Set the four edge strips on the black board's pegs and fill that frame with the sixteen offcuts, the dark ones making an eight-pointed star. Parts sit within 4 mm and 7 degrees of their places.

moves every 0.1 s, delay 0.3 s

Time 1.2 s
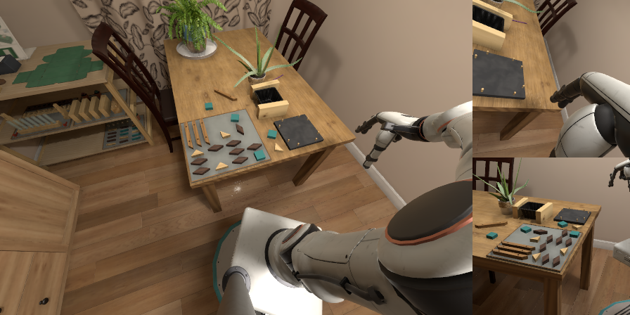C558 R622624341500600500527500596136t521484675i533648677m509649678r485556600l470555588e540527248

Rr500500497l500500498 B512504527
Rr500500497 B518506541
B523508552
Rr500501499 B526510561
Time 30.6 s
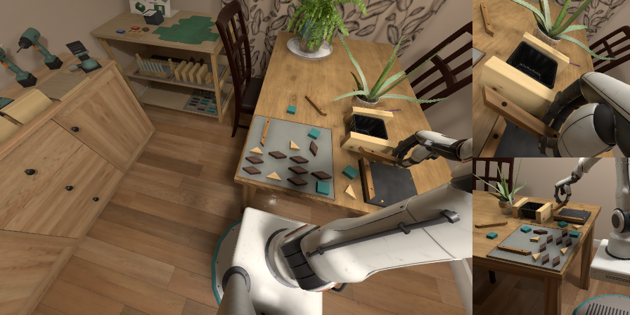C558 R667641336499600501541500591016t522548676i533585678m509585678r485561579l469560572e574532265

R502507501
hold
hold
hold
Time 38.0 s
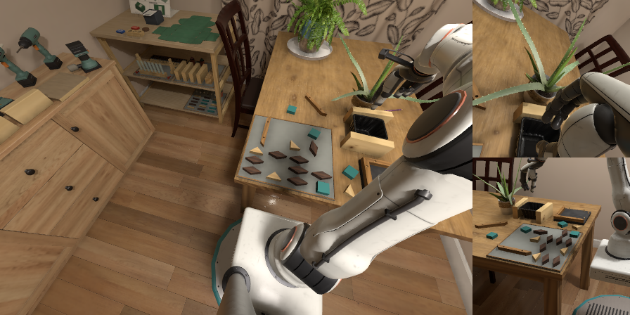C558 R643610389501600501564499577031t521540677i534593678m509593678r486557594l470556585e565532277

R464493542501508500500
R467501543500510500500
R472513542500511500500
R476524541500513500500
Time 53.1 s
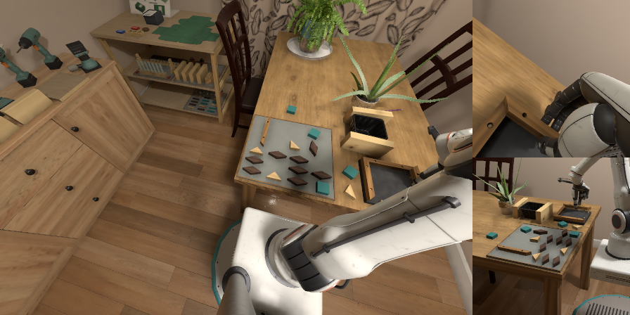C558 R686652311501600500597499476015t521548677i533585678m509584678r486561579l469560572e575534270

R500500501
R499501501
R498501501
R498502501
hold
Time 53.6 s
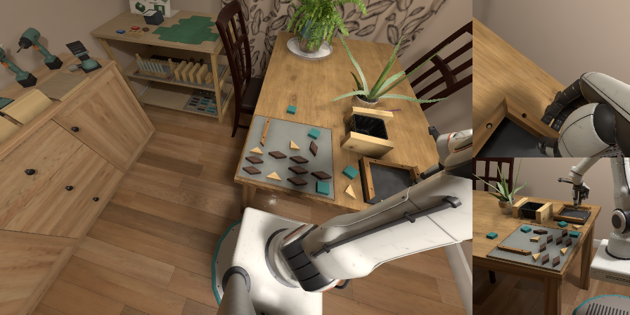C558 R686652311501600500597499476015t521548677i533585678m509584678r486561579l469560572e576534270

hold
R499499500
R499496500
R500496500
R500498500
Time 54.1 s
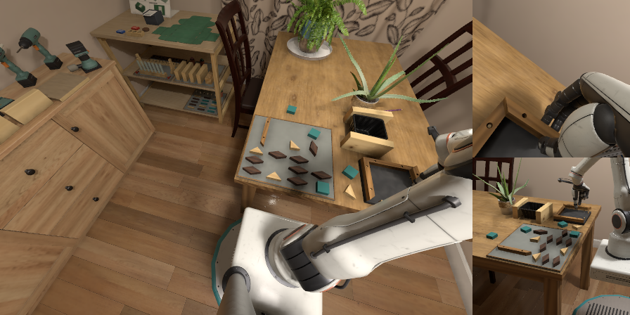C558 R686652311501600500597499476015t521548677i533585678m509584678r486561579l469560572e576534270

hold
R499500500
R498500501
hold
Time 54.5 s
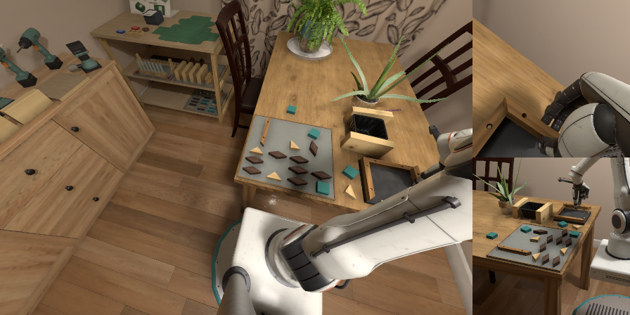C558 R686651311501600500597499476015t521548677i533585678m509584678r486561579l469560572e575534270

R498500500
R499500499
hold
R500500499
R501500500
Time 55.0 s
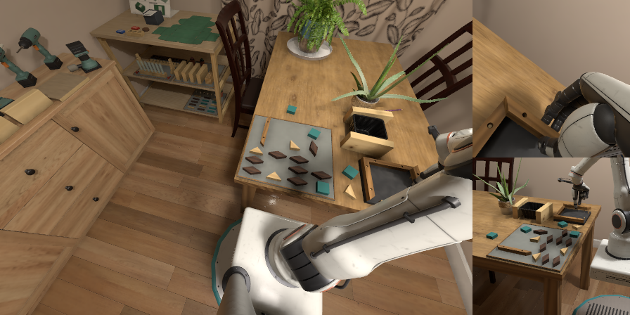C558 R686652311501600500597499476015t521548677i533585678m509584678r486561579l469560572e575534270

hold
hold
R499501501
R498501501
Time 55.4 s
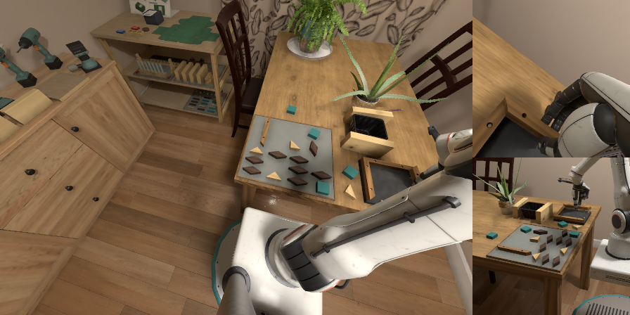C558 R686652311501600500597499476015t521548677i533585678m509584678r486561579l469560572e576534270

R498502500
hold
hold
R499498500
R499496499
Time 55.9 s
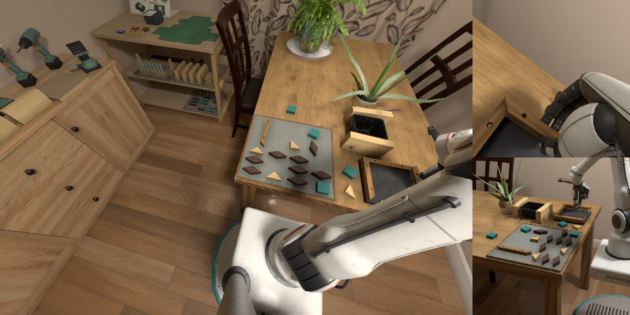C558 R686652311501600500597499476015t521548677i533585678m509584678r486561579l469560572e576534270

hold
R500498499501499500500
hold
R500500499500500500500
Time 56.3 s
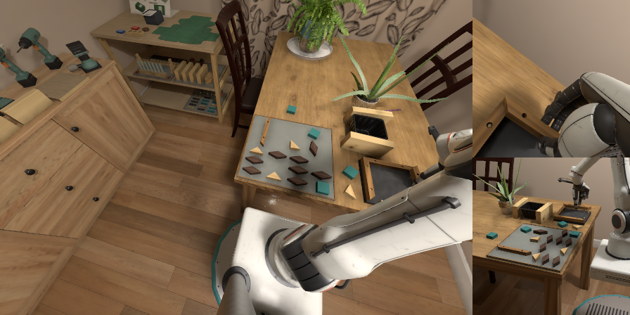C558 R686651311501600500597499476015t521548677i533585678m509584678r486561579l469560572e575534270

hold
hold
R499499500
hold
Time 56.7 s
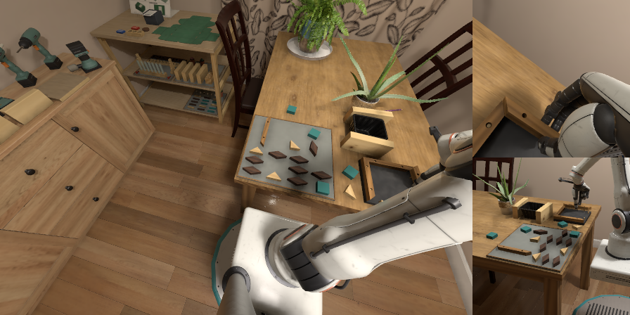C558 R686652311501600501597499477015t521548677i533585678m509584678r486561579l469560572e575534269

R499500501
hold
R500500499t501524492i498488496m500488495
hold
R499501499
R499502499
hold
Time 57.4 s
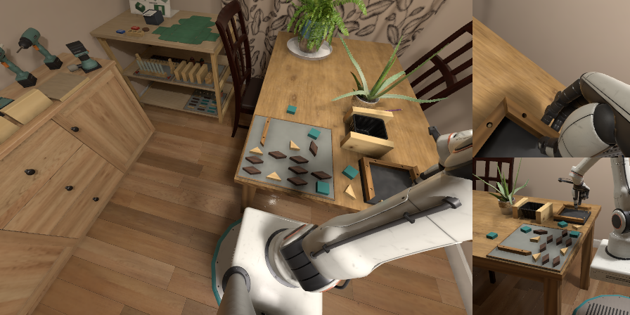C558 R686652311501600501597499477016t521548677i533585678m509584678r486561579l469560572e576534270

R499500500
hold
hold
R499503500499500500500
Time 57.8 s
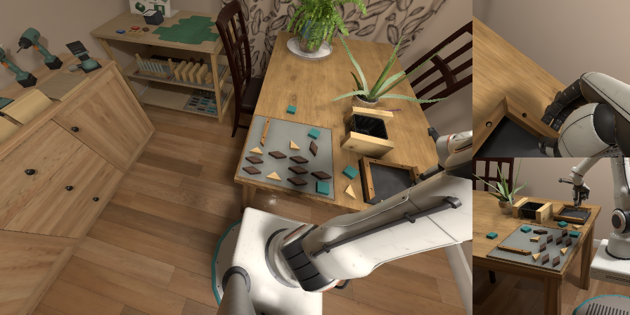C558 R686653311501600501597499477016t521548677i533585678m510585678r486561579l469560572e576534270

R500507500
R500507500
R499503500t500518494i499491497m499490496
R499500500t500506498i500497499m500497499
Rt500499500i500501500m500501500
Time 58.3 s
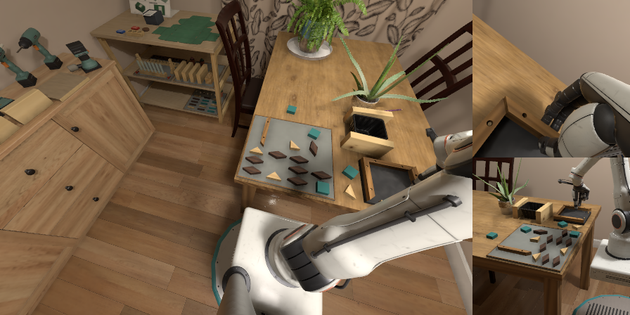C558 R686654311501600500597499476016t521548677i533585678m510585678r486561579l469560572e577534270

Rt500499500
Rt500499500i500502500m500502500
Rt500498500i500502500m500502500
Rt500495500i500506500m500507500r500499502l500499502
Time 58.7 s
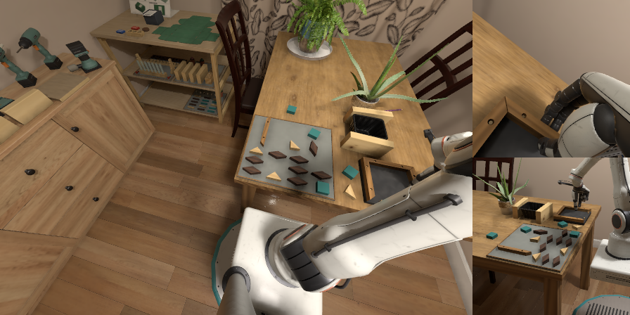C558 R686656311501600500597499476019t521546677i534586678m510586679r486561579l469560572e577535271

Rt500494500i500506500m500507499
Ri500504500r500497508l501497507
Rr500498505l502496506
Rr500496506l501498507
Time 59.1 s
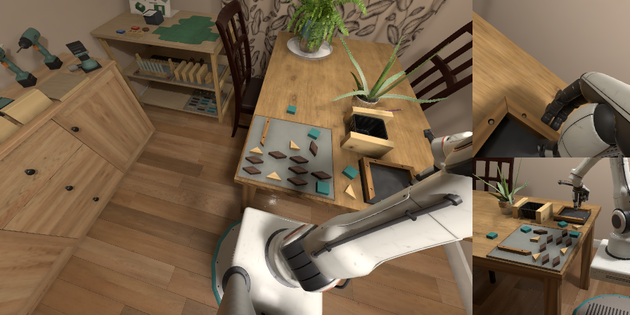C558 R686656311501600500597499477028t521542677i534591678m510591679r486560580l468559573e577535271

Rr500498505l501500505
hold
Rr500500503l501500502
Rr500501502
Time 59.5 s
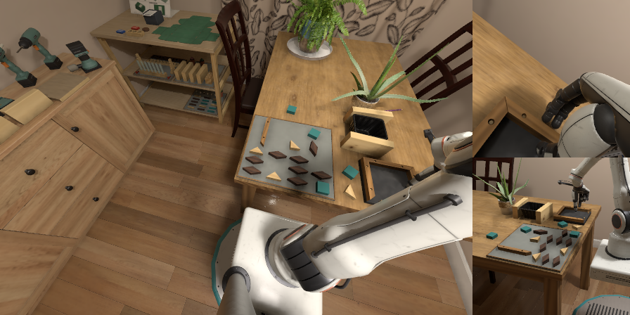C558 R686656311501600500597499477033t521539677i534593678m510594678r486556588l469555581e577535271

R500497499r500501502l500500501
R499488500
R495478501
R482475509
R468478517t500501500m499500500
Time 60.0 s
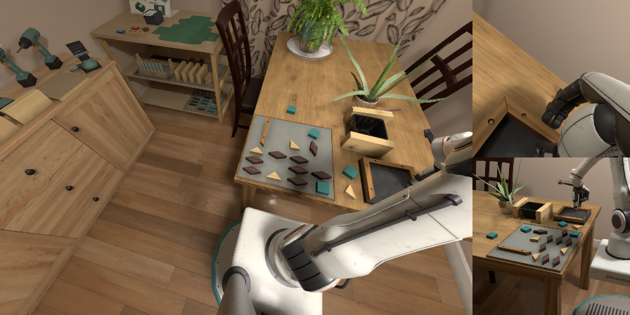C558 R686655311501600500597499477034t521539677i534593678m510594678r486557593l470555584e577535271

R457486524499500500500t501505499i500498500m499498500l500500499
R452494526t500501500i500499500l501500500
R451498526500501501500m500499500
R450499525
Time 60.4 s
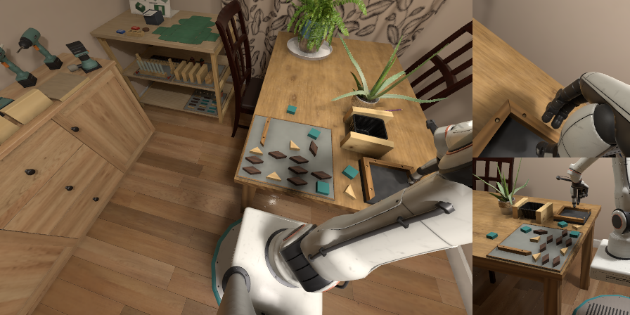C558 R679646315501600500597499476034t521539677i534594678m509594678r486557593l470556585e569531268

R450500525500500502500
R449501526
R450501525500500503500
R449502525
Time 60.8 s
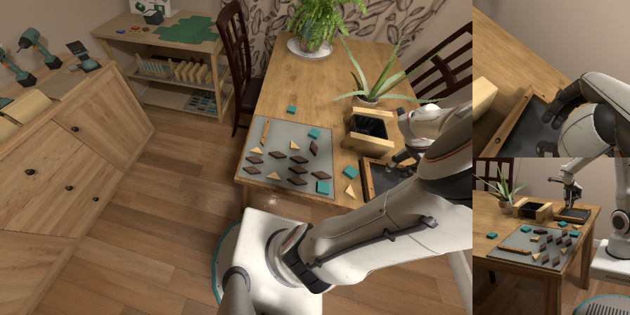C558 R659644326503600500597497475031t521540677i534592678m509593678r486557593l470556585e560529266

R449502526
R451502525500500502500
R450501525
R450501525500500502500
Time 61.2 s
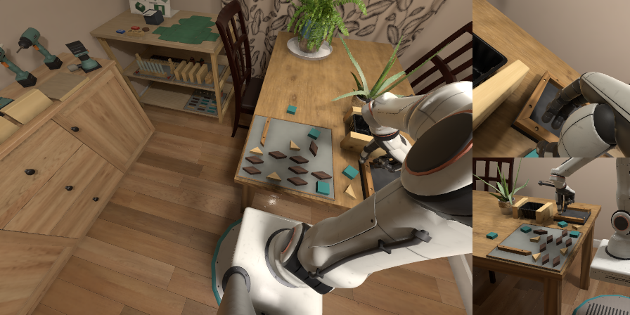C558 R637644337502600500597498475031t521540677i534592678m509593678r486557593l470556585e554528266

R449501525
R450501525500501502500
R450501525
R451501526
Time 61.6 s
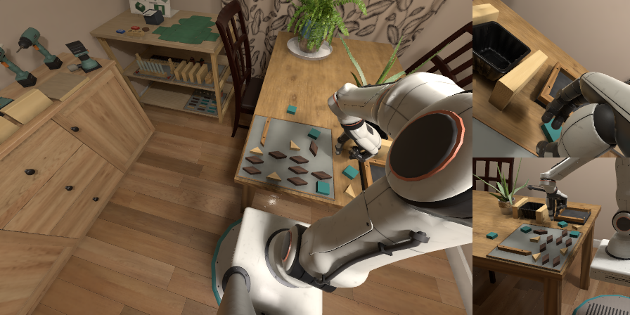C558 R616644348502600499597498474031t521540677i534592678m509593678r486557593l470556585e551528268

R449501526
R449501526
R451500526501500502500
R451499526
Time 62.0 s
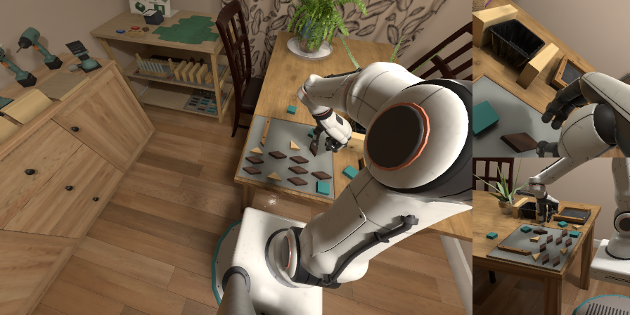C558 R594644359502600499596498473031t521540677i534592678m509593678r486557593l470556585e549530275

R452500524500501502500
R451501524
R450502526
R449502527
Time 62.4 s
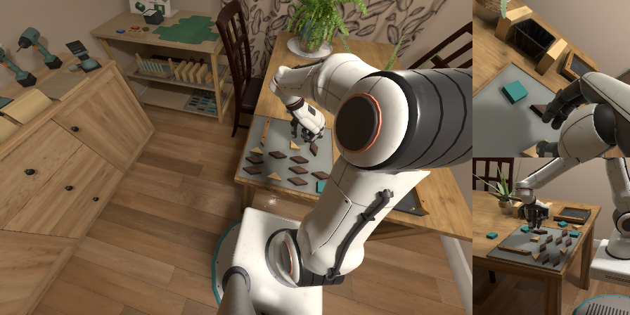C558 R573644371502600500596498473031t521540677i534592678m509593678r486557593l470556585e544532284

R452503525
R456504523
R466507517501500501500
R476509512
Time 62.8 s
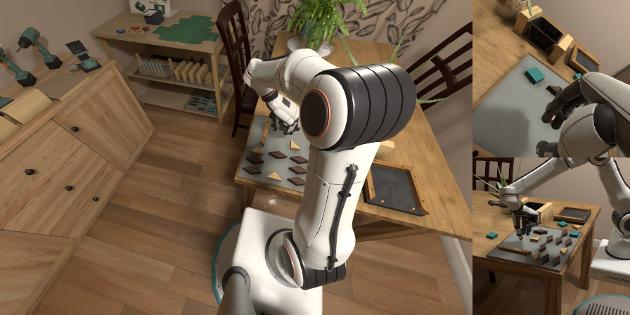C558 R551645382501600499596499472031t521540677i534593678m509593678r486557593l470556585e537538295

R489506505
R498502501
hold
R500499499500500501500
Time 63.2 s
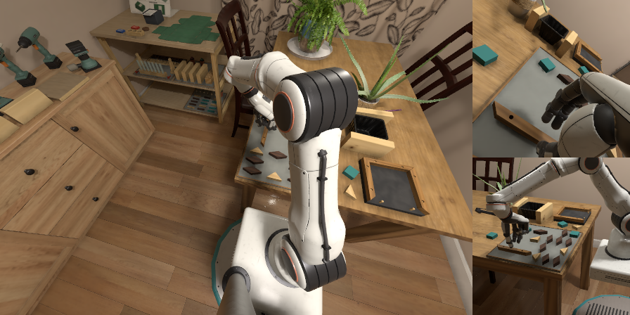C558 R536648390502600499596498471031t521540677i534592678m509593678r486557593l470556585e530545303

R500499499
hold
hold
hold
